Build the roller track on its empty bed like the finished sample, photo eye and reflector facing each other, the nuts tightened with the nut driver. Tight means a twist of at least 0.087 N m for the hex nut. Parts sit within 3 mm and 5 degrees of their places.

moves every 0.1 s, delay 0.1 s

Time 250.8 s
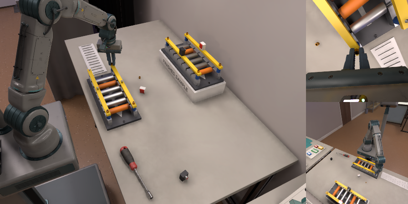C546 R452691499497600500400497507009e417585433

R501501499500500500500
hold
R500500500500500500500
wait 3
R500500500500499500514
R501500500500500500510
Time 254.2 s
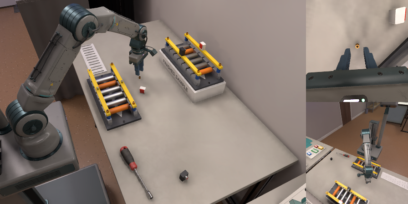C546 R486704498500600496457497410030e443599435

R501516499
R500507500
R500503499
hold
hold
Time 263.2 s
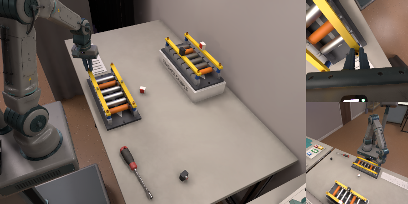C546 R425691486497600499400498506009e406577420

hold
R500498500500476500515
R500497500500452500510
R500497500500439500500
R500499500500438500500
R500501500499438501500
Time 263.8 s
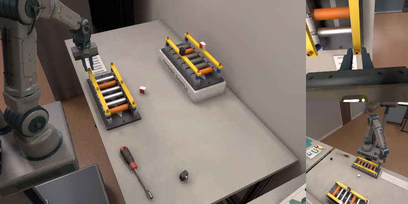C546 R426690487499600498416498445019e407576419

R500501500499438501500
R501500500500438500500
R501500500500439500500
R500500500500439500500
R500501500499438500500
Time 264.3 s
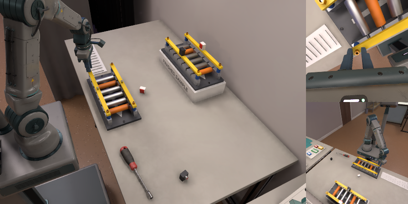C546 R426690487502600497510497401019e411577418

R500501500499438500500e514503497
R500500500500438500500
R500500500500439501500
R499500500500439501500
R499500500499439500500
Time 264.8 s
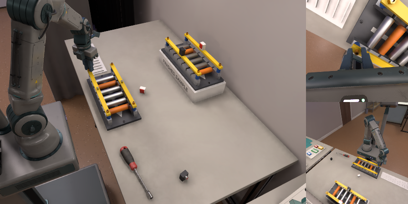C546 R425690488503600500593497462019e417578416

R500500500500438500500
R500500500500438500500
R500500500500438500500e521507495
R500500500500439500500
R501501500500439500500
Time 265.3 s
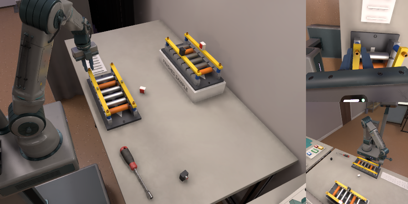C546 R424690487502600503576497565019e425580415

R501501500500439500500
R500500500500438500500
R500500499499438500500e531516496
R500500500500442500481
R500500500500462500500
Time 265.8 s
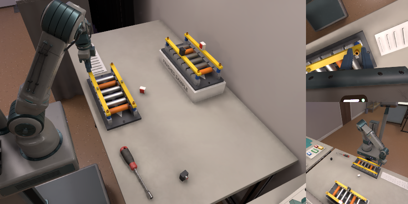C546 R424690486499600502478498598019e438586412

R500500500500488500500
R499500500500521500500
R499500500500546500500
R499500500500559500500
R499500500500562500500
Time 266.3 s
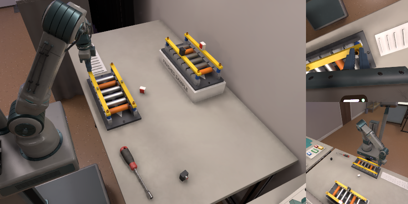C546 R425690486499600503496497600009e439586412

R499500500500562500500
R499501501500562499500
R499501501500562499500e480493505
R499501501501562500500
R499501501501561500500
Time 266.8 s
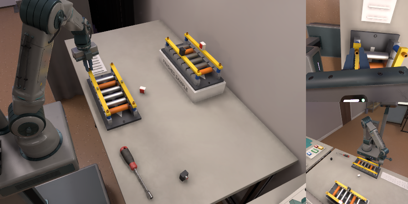C546 R424690487503600502587497549009e425580415

R499501501501561500500
R500501501500562500500
R500501501500562500500
R500501501501562500500
R500501501501562500500
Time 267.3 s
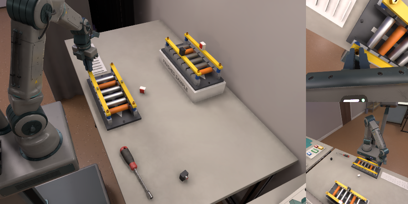C546 R425690487503600498584496446009e417578417

R500501501500562500500
R501501501500562500500
R500501501500562499500
R500501501501562499500
R500501500501561500500
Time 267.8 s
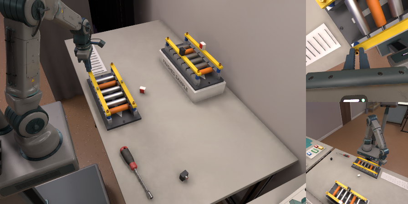C546 R425691487501600496490496401009e411577419

R501501500501561500500
R501501500500562500500
R501501500500562500500
R501501500500562500500
R501501500500558499500e497499502
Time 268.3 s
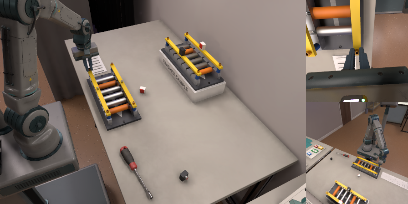C546 R425691487497600498407497463009e407577420

R500501500500538499500
hold
hold
hold
R500501500500475500514
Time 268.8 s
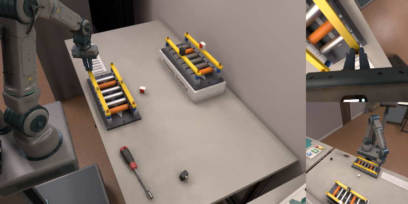C546 R425691487497600499400497507009e406577420

R500501500500451500510
R500501500500439500500
R500500500500438500500
R500499500499438500500
R500500500499438500500
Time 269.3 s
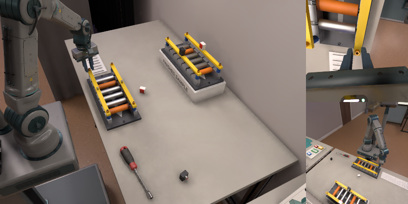C546 R426691487499600497430497428019e408577420

R500500500500438500500
R500500499500438501500
R500500499500439500500
R500500500499439500500
R499500500499438500500e513502496
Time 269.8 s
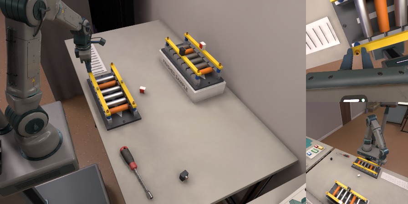C546 R425691488502600498531497405019e412577418

R500499500500438500500
R501500500500439500500
R500500500500439500500
R500500500499438500500
R500500499499438500500
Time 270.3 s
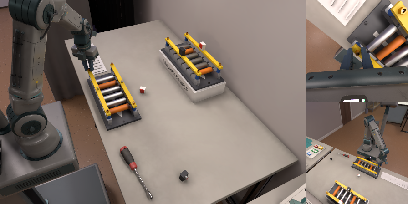C546 R424691488504600500599496483019e418578417

R500500500500438500500e520506496
R500501500500439501500
R501501499500439500500
R501500500500439500500
R500500500499438500500
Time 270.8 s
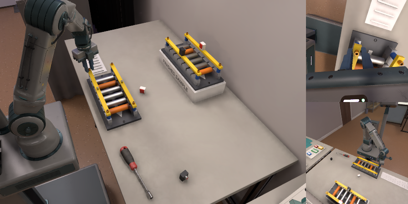C546 R424691487502600503561496580019e428581414

R500500500499438500500
R500500500500438500500e530516495
R499500500500443500481
R500500500500462500500
R500500500500487500500
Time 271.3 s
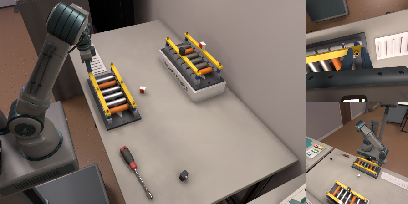C546 R425691486499600502462498592010e441588412

R500500500500520500500
R500500500500547500500
R500500500500560500500
R500500500501562500500
R500500500501562500500
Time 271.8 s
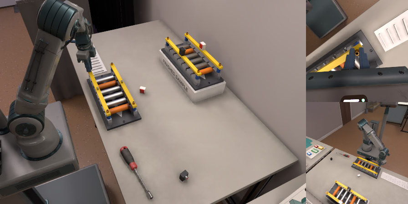C546 R424691487500600503518497598009e436585413

R500500501500562500500
R500500501500562500500
R500500501500562499500e482494505
R500500501500562499500
R500500501500561500500
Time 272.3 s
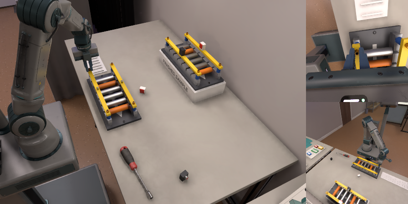C546 R424691487503600501596497529009e423580415

R500500501501561500500
R500500501501562500500
R500500501500562500500
R500500501500562500500
R500500501500562499500
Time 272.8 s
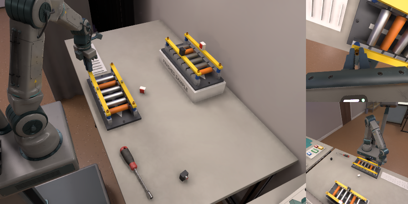C546 R425691488503600498570497429009e416578418

R500500501500561499500
R500500501501561499500
R500500501501562500500
R500500501501562500500
R500500501500562500500
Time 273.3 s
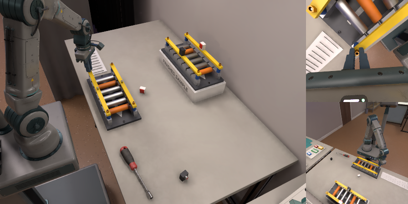C546 R425691487500600496469497405009e410577419

R500500501500561500500
R500500501500562499500
R500500500501562499500
R500500500501558499500
R500500500500537500500e499500500
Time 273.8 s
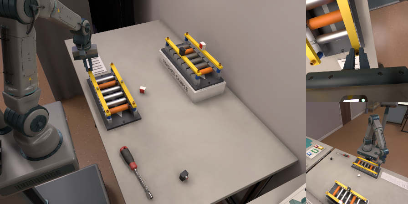C546 R425691486497600498401497484009e406577421

R500500500500515500500
hold
hold
R500500500500476500514
R500500500500452500510
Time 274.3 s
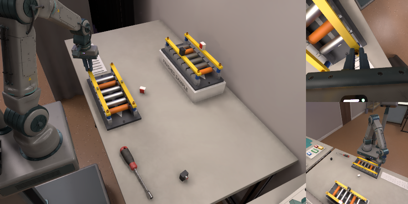C546 R425691486497600499400497504009e406577420

R500500500500439500500
R500500500500438500500
R500500500500438500500
R500501500499438500500
R500500499499438500500
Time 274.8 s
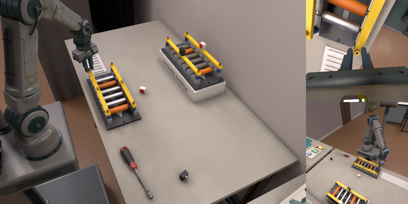C546 R426691487500600497447497415019e408577419

R500500500500439500500
R500500499500439501500e512501496
R500500500499438500500
R501500500499438500500
R500500500500438500500
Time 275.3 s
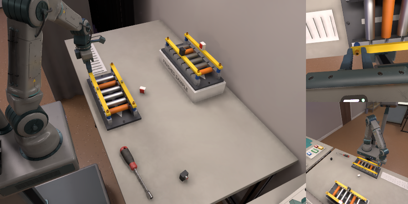C546 R425691488503600498551496414019e413578418

R500500500500439501500
R500500500500439500500
R500500500500439500500e516504496
R500500500500438500500
R501500500499438500500
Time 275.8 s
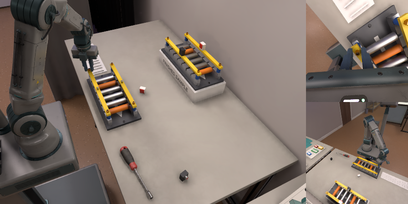C546 R424691488503600501600497505019e419579416

R500500500499438500500
R499500500500439500500
R500500500500439500500e524509494
R500500499500439500500
R501500500500438500500
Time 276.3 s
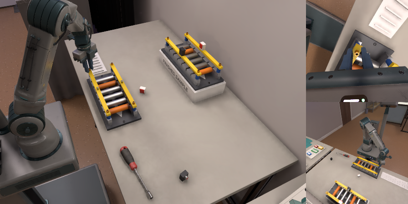C546 R424691487501600503542497591019e429582414

R500500500500438500500
R500500500500442500481
R500500500499462500500
R500500500499488500500
R500500501500521500500
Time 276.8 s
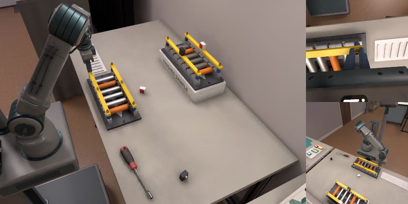C546 R425691486499600502457498590010e442589412

R500500500501546500500
R500500500500560500500
R500500501500563500500
R500500501500562500500e475489505
R500500501500562499500
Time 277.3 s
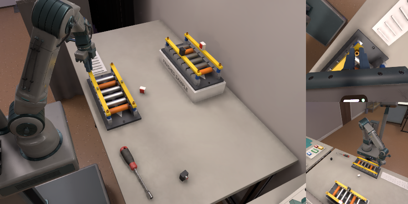C546 R424691487500600503539497592009e432583414

R500500501500562499500
R500500501501562499500
R500500501501562500500
R500500501501562500500
R500500501500562500500
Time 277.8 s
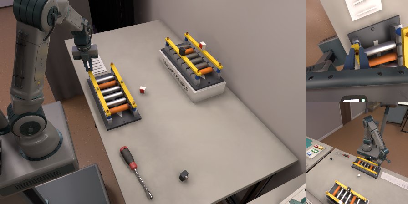C546 R424691487503600501600497508009e421579416

R500500501500562500500
R500501501501561499500
R501501501501561499500
R501501501500562500500e493499503
R501501501500562500500
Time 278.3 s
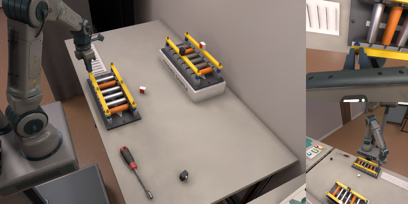C546 R425691488503600498553496415009e414578418

R500501501500562500500
R500501501501562499500
R500501500501562499500
R500501500500562500500
R500501500500562500500
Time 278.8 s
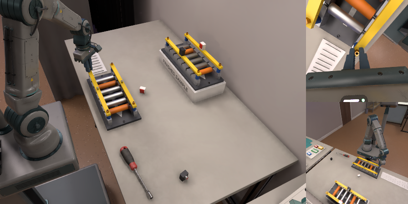C546 R425691487500600497449497414009e409577419

R500501500500562500500
R500501500500561499500
R500501500500558499500
R500501500500538500500
hold
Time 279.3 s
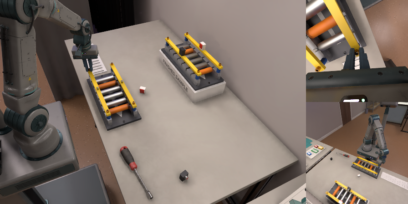C546 R425691486497600499400497501009e405577421

hold
hold
R500501500500476500514
R500501500500452500510
R500501500500438500500
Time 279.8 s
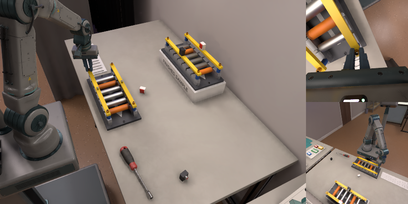C546 R425691487497600498401497486021e405577421

R500500500500437500500e511501496
R500500500500438500500
R501500500500439500500
R500500500500438500500
R499499499499438501500
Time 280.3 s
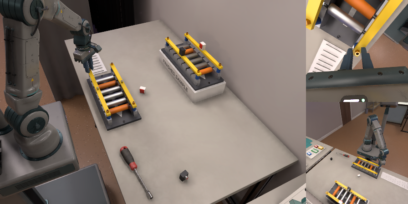C546 R426692487501600497467497406019e410577419

R500499499499438500500
R500499500500439500500
R500500500500439500500
R500500500499439500500
R500500500499438500500
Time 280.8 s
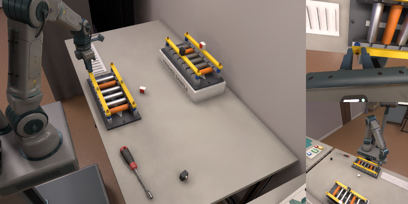C546 R425691488503600498568497427019e414578418

R500500500500438501500e516503496
R501500499500438501500
R501501499500439500500
R499501500500439500500
R500500500500438500500e520506496
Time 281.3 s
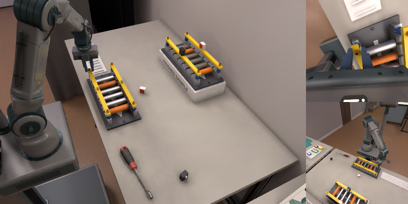C546 R424692487503600502596497526019e421579416

R501499500500438500500
R501500500500439500500
R499500500500439500500
R500500500499438500500e528513495
R500500500500438500500
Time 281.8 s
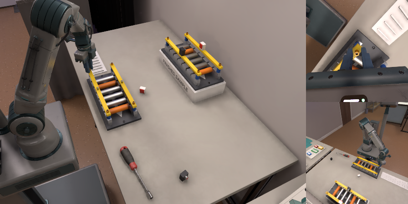C546 R424691487500600503521497598019e432583414

R500500500500443500481
R500500500500462500500
R499499500500487500500
R500500500500520500500
R500500500500546500500
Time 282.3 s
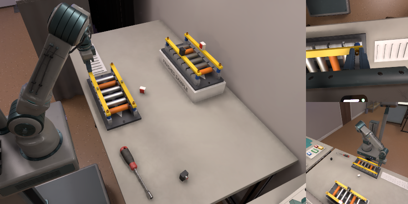C546 R425691486498600502459497591009e442588412

R500500500500560500500
R500500500500562499500e473488505
R500500501500562499500
R500500501500562500500
R500500501500562500500
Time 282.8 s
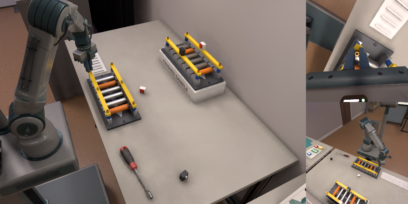C546 R424691487501600503558497581009e430582414

R500500501500561500500
R500500501500561499500
R500500501500562499500
R500500501501562500500
R500500501501562500500
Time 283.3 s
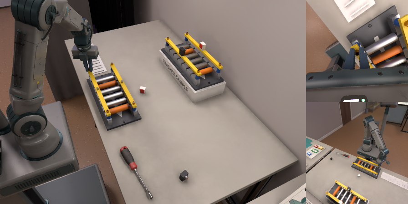C546 R424691488503600500599497486009e419579417

R500500501501561499500
R500500500500561499500
R500500500500562500500
R500500500500562500500
R500500500500562500500
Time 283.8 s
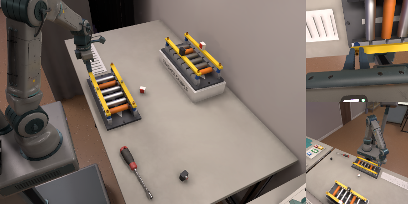C546 R425691488502600497533497406009e413578419

R500500501500562500500
R500500501500562500500
R500500501501561499500e495499502
R500501501500561499500
R500501501500562500500
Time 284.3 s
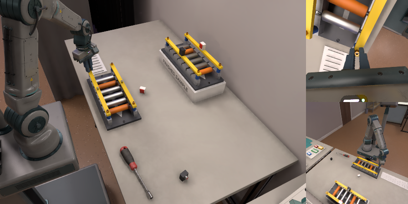C546 R426691487499600497432497427009e409577420

R500501501501562500500
R500500501501558499500
R500500501500538500500
R500500501500515500500
hold
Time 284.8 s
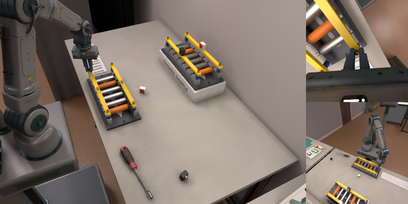C546 R425692486497600499400497506009e405577421

hold
R500500501501500500515
R500500501501500500510
R500500500500499500500
hold
